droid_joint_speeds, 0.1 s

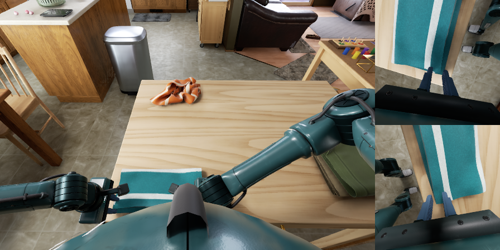R joints 76 18 -126 117 -139 60 29, 298 -32 840, 19 13 -97, 98 -1 19, 24. L joints 47 65 -96 126 37 -59 -16, 299 232 838, 19 -9 -98, -98 1 -19, 24. Torso joints 499. Base. Head 0 48. Camera 108 0 1425, 67 0 -74, 0 -100 0

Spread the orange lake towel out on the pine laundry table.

[-0.01, -0.01, 0.01, 0.03, -0.01, 0.04, 0.03, 0.78, -0.04, 0.05, -0.01, 0.04, -0.05, 0.02, 0.02, 0.78, 0.000, 0.000, 0.000, 0.00, 0.00, 0.00]
